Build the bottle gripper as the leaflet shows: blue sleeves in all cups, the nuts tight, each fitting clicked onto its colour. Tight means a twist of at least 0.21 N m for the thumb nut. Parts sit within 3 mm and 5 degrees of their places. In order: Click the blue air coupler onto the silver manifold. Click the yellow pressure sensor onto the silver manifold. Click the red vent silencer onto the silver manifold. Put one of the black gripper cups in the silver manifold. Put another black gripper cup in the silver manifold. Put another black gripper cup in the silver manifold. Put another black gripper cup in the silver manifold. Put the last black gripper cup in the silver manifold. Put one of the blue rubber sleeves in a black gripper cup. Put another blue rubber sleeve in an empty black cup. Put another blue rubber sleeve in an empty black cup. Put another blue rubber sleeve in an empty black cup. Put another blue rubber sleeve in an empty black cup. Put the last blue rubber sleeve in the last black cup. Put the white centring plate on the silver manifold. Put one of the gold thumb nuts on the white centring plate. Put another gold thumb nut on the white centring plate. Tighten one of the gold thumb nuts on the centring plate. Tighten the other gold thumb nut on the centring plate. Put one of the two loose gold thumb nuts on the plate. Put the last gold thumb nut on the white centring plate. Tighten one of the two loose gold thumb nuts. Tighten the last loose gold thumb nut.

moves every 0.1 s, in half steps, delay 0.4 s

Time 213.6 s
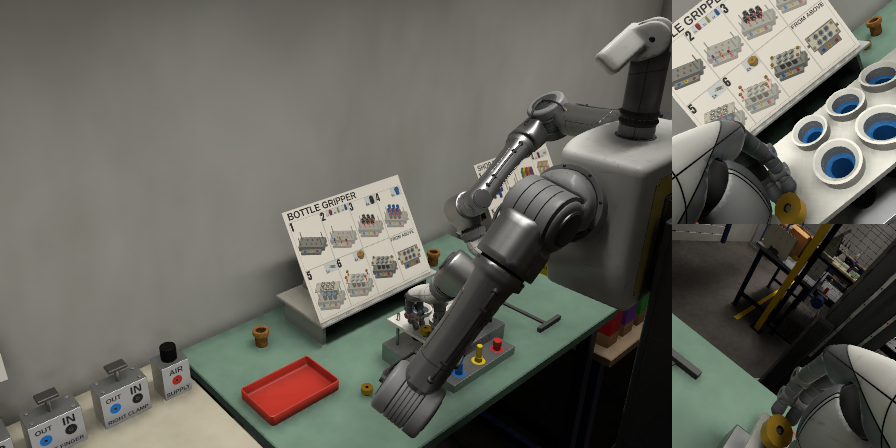C525 R601720612500600500569500427032t515526634i526574635m507575635r489543571e641618660 L551720569501600500559499420032t514474635i525425636m506425636r489457571e530689470

Rt501507500i500492500m500492500 L502498500500504500500t501494500i500509500m500509500
R502498498500504500500t502510500i500495500 L502498500500506500500t501494500i500506500m500506500
R502498500500506500500t500498500i500501500m500495500 L502498500500510500500t500496499i500502499m500502499
R502500500500508500500t500503499i499496499m500498499 L504500499500514500500t501488497i499504498m500503498r500499498
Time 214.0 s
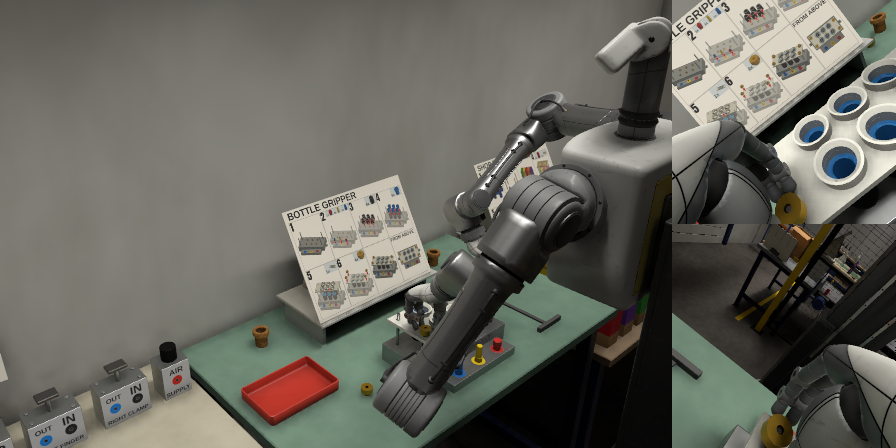C525 R601720612500600500568500427030t515527634i526573635m507573635r489543571e641618660 L551720569500600500559500419028t515471635i525427636m507427636r489457571e530689471

R502500500500514500500t501509497i499492498m499495497r500500498 L504500497500524500500t502482494i499508497m500507496r500500497
R502498500500522500500t501513497m499495497r500500497e517498506 L502498498500536500500t502481494i499509497r500500497
R502498500500538500500t501512497i499493498r500500497 L502498500500562500500t502482494i499511497m499509496r500500497e421428483
R502498500500554500500t501514497i498492498m500495499r500500497 L504498501502588500500t501482495r500500497
